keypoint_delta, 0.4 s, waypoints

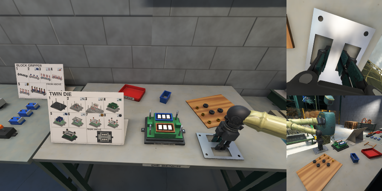R 419 636 376, 0 100 0, -5 0 -100, 33. Base. Camera 659, 0 62 79, 100 0 0

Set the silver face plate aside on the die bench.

R500504499500500515499500485
